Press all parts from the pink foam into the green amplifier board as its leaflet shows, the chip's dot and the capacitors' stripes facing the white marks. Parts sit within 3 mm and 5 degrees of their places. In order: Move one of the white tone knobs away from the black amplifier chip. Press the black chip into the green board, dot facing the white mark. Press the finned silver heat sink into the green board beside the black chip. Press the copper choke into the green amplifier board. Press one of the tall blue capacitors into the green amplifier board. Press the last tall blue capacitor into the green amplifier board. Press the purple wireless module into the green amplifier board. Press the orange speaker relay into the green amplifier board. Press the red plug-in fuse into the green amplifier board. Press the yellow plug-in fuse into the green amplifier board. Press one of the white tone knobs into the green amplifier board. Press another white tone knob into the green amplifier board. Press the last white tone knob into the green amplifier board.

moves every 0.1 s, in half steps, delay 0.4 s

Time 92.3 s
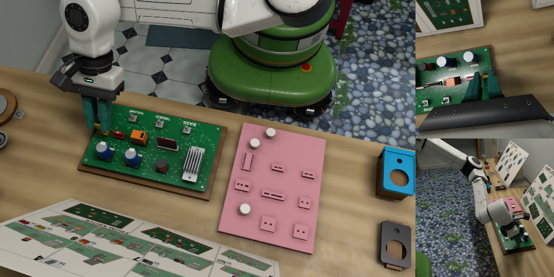C562 R444666345489589456403500525018e535598366

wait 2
R500502500
R503506500
R503510500
R501510498
R500510500
R500510500
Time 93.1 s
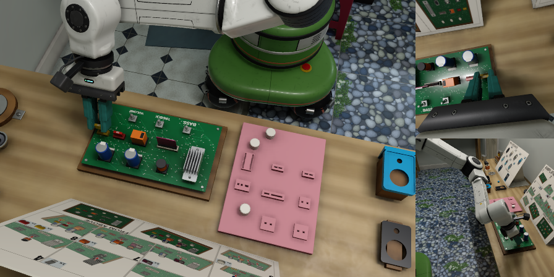C562 R444667345489589456403500525018e535599366

R502510501
R500510500
R500514500
R500516500
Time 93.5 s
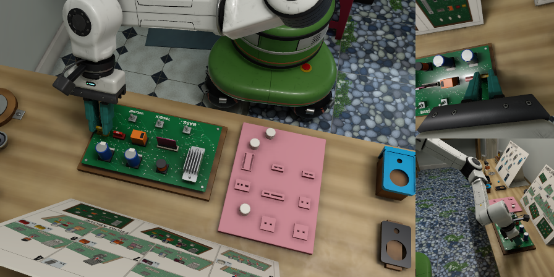C562 R445669345489589456403500525018e534599366

hold
hold
R500504500
R500500500502500501515
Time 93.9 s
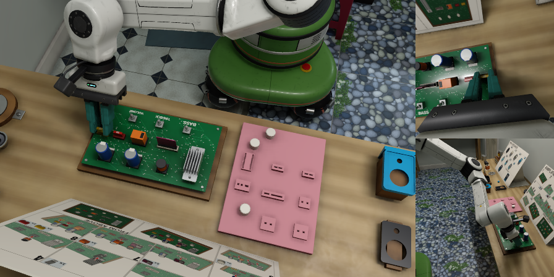C562 R445670345489589456403500525018e534600367

R500500500500500500508
hold
hold
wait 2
R500496500
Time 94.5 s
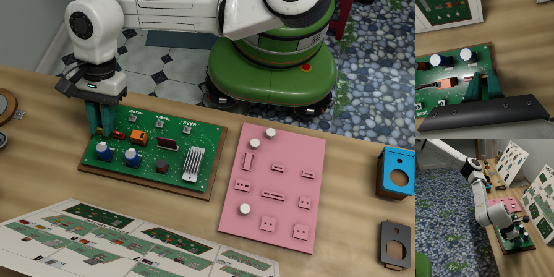C562 R445670345489589456403500525021e534600367

R500488500
R503474500
R506460500
R514452499501500498506
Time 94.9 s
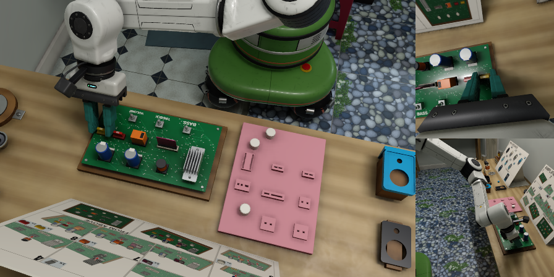C562 R445670345489589456403500525026e534600367

R537456497503502500500
R562466495502506501500
R589482492500508500500
R603496491501510498500e607496489
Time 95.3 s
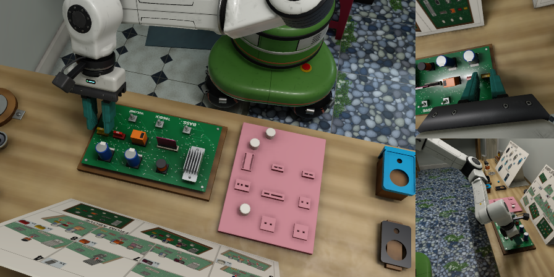C562 R445664345489589456403500525026e537598365

R610504492501510498500e613492494
R611508490501510498500
R613512492501510498500
R611512490501510498500
